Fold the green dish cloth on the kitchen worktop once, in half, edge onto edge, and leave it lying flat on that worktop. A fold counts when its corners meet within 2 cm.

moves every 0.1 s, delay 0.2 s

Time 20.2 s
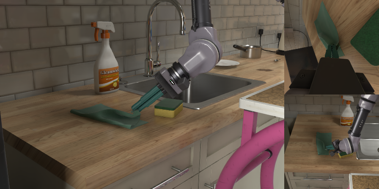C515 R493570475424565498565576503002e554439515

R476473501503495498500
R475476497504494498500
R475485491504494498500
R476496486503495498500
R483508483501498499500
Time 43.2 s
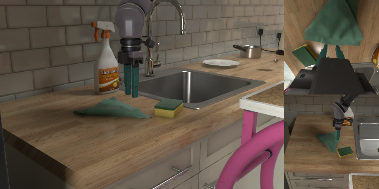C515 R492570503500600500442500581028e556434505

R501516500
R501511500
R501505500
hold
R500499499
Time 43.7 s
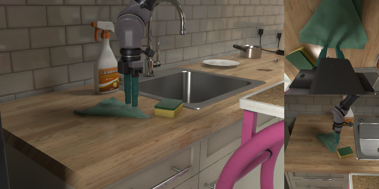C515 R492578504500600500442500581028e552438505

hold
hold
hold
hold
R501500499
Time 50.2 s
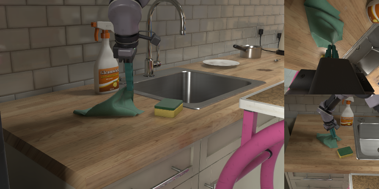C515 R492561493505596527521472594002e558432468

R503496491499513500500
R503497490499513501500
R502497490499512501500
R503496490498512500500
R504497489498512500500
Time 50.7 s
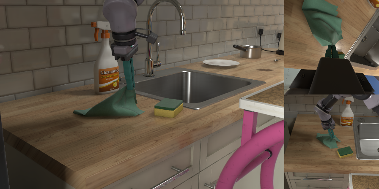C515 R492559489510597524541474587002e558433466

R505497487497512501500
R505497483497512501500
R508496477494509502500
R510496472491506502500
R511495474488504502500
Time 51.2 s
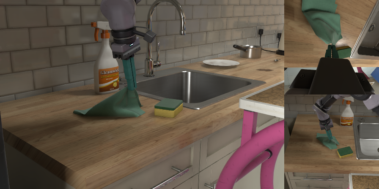C515 R494558482513598517559478578002e559432465

R510497479488502501500
R509497483488501501500
R507498486489501501500
R505498490492501500500
R504498494495500500500
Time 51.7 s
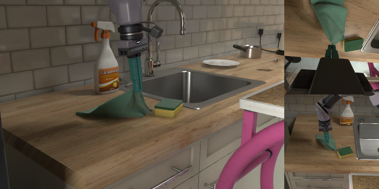C515 R499557470511599498563495577002e563427471

hold
hold
R501499499
hold
hold
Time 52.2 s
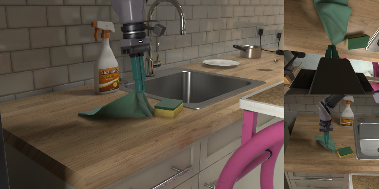C515 R500557468511599491563500577002e563426473

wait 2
R501500499502499498500
R501501499504498496500
R501502498506498494500
R500501498507498493500
R501502497508497492500
R501502498508497491500
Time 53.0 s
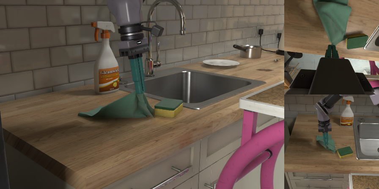C515 R500557468517598498561491579002e560430469

R501503498508497491500
R501503497508498491500
R502503496509498491500
R502504495508499491500
R503505495506500491500
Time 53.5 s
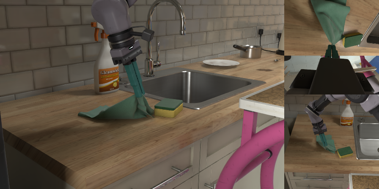C515 R500559466534593514554469578002e554439461

R505506493502503491500
R508505491498506492500e489514498
R509504491495508494500
R509501492494509495500
R508500494494510497500
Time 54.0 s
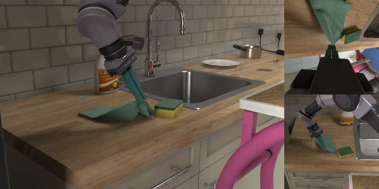C515 R502562463547587514553459575002e548447458

R508500494494511498500
R507499495494510499500
R506499496495509499500
R504499497497507499500
R503499498498504500500
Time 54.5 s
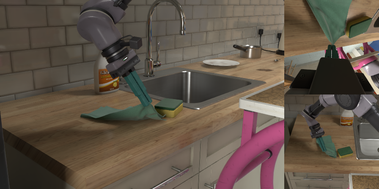C515 R505563460552586497563464569002e547446464

R502499499499502500500
hold
hold
R500499499500501500500
R500500498501502499500
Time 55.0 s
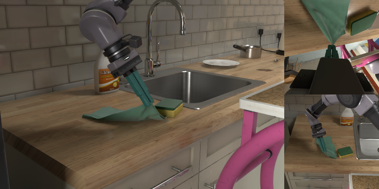C515 R506563459552585492567465566002e547446465

R498501496503504497500
R496503493505506496500
R494504491507507495500
R493504490508507495500
R493505489508505495500
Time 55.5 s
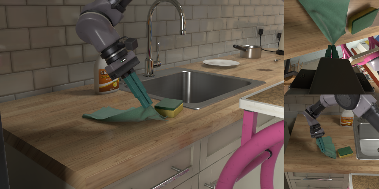C515 R504564457555583493569459560002e544450462

R492506488509504495500
R492507487510502494500
R492507486511500494500
R493507487510498495500
R493507488510496496500
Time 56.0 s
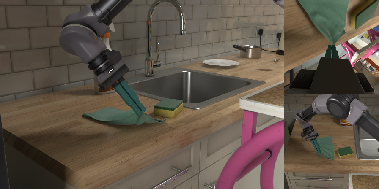C515 R500567451563578502568444547002e539464454

R494506489509494497500
R495506490509492497500
R496505491509491498500
R496505493508491499500
R497504493507491499500
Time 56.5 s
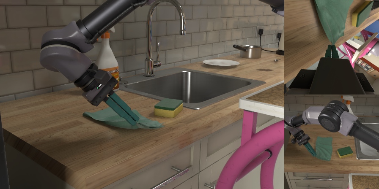C515 R496571445567572521560432543002e537478446

R497504494507491500500
R497504493507490500500
R497503494507489500500
R498503495506490500500
R499502496505491500500
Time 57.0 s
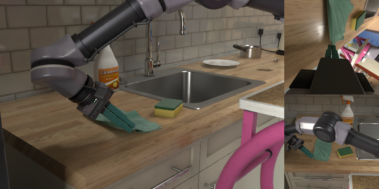C515 R494574442562567540552426543002e538487437

R500501497504494500500
R500501498502496500500
R501500499501498500500
hold
hold
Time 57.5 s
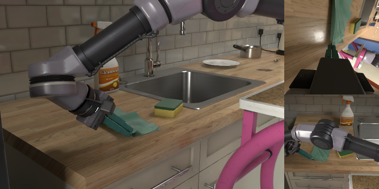C515 R493575440557564552547423544002e539491433

hold
hold
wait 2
R501499501
hold
hold
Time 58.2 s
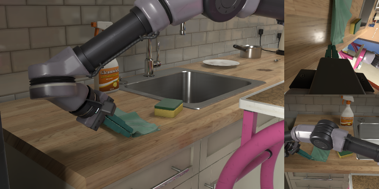C515 R493575440556564552547423544002e539491433

hold
R503497501500500500510
R504495502500500500520
R505493503
R505493503
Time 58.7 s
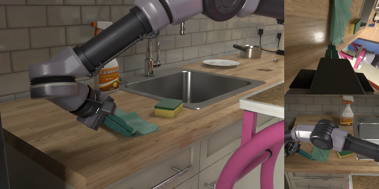C515 R493575440556564552547423544002e540489433

hold
R500497500
R497498497
R495497494500500501500
R492492492499500502500
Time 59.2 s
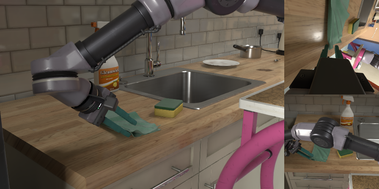C515 R493573441557564552547423544022e540488433

R489486491496500504500
R491483494493501508500
R495483498491501511500
R499484501489501513500
R500486503488501514500
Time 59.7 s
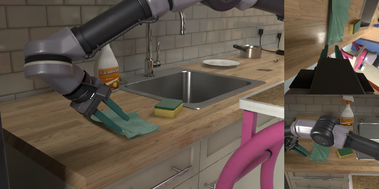C515 R489567437550573546554432549022e541480435

R501486504487501515500
R502486506487501515500
R502486508487501514500
R503487509487501514500
R504488512487501515500
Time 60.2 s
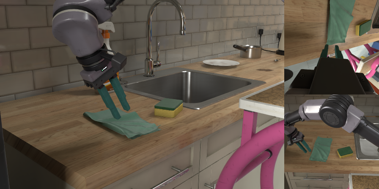C515 R489561440530591527569460560022e550452443

R506487515488502515500
R507488518488501514500
R507489522489501513500
R508492525491501510500
R508493525494500507500
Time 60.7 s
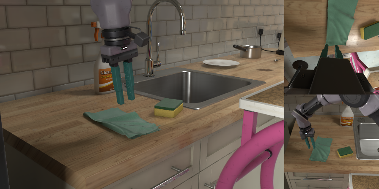C515 R491556448506600506576491564022e562431458

R506496520
R505497513499500501500
R503499505
hold
hold
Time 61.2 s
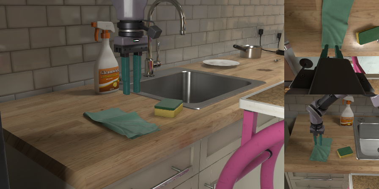C515 R494554457500600500577500564022e566426465

R501499500
hold
R502501501
R502503501
R504509503500501500503
R507515505
R509522508500503500507
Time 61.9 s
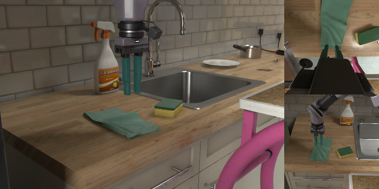C515 R494555457500600500577500564022e565426465

R510527510500505501500
R508527511500506501500
R507524510500506500500
R504519508500505500500
R502515507500504500500
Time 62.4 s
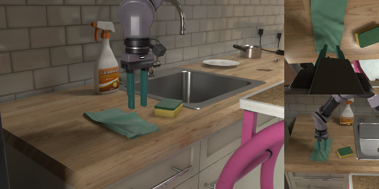C515 R498569462500600500582500557029e560430466

R500513507500503500500
R499512507500503500500
R497511508
R495508510
R493505511
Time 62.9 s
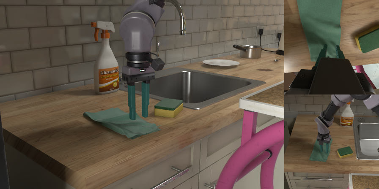C515 R498576466500600500585500553029e556435467

R493502511
R492500512
R491499512
R492499511
R494499509
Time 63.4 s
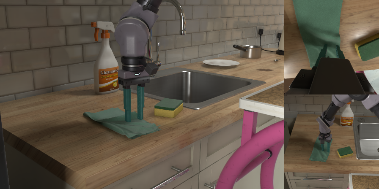C515 R494578472500600500585500552029e552437471

R496499505
R499499502
hold
hold
hold
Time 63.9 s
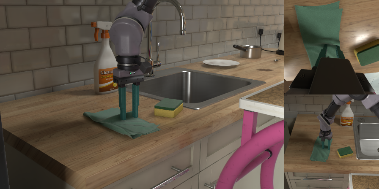C515 R491578475500600500585500553029e551438472

hold
hold
R501499499
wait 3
R501498498500498500500
R502497497500496500497
R503496497501493500500
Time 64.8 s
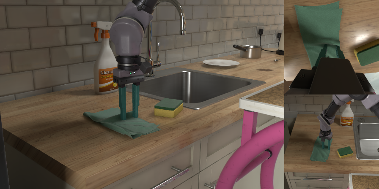C515 R491578475500600500585500553029e551438472

R504496497501490500500
R505496497502486500500
R505496498502484500500
R504497497502482500497
R504497498502481500495
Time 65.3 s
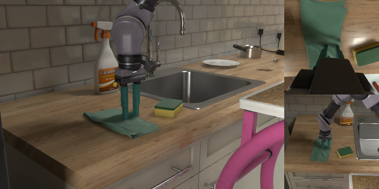C515 R493577473500600502574498567026e553437472

R504498498502481500500
R504498499503481500500
R504498499503481499500
R504498498502481499496
R503498500502481500500
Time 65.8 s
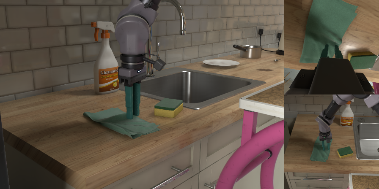C515 R494576472499600506548495587021e554435472

R503498500502481500500
R503498500502480500500
R503499500502481500497
R503499501503481500500
R502499500503481500500
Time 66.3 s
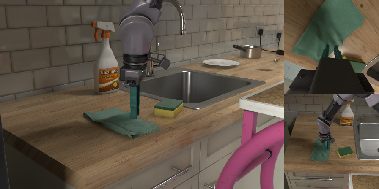C515 R496576472497600509515492598014e555434473

R502499500502481499500
R502499501502481499500
R502499502502481500500
R502499501502481500497
R502500501502481500500
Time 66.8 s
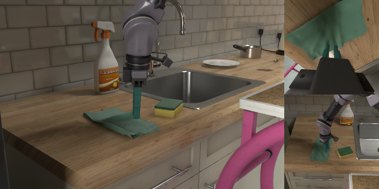C515 R496576473494599512478487597014e555433475

R501500501503481500497
R501500501503481500497
R501500501502482500500
R501501502501485500500
R500502502501488500500
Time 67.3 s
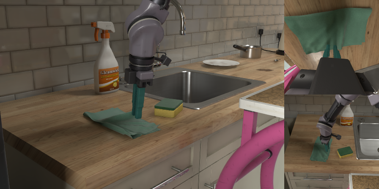C515 R497576474491599513450484585011e556433476

R499503502501492500500
R498504502501496500500
R499503501
R500501500
R501500500500500500500
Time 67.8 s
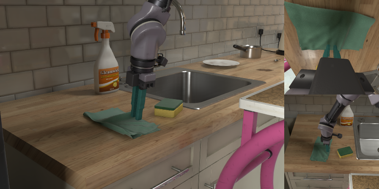C515 R496578475489598513437483576011e555434477

hold
R501500500500500500504
hold
R501500500500500500509
R500500500
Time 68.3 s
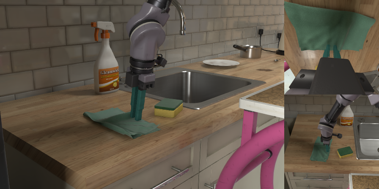C515 R496578475489599513437483576011e555434478

R500501500499500499507
R500501501497500498500
R500501503497501497508
R499501503497501498500
R498501503498500498507
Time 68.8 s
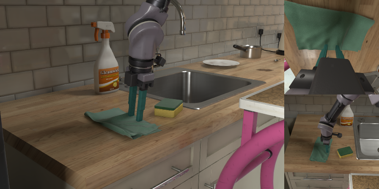C515 R495578475491599511436486576034e554434482

R498501504498500498500
R498501503498500498508
R498501504
R498501503499500499507
R498500504
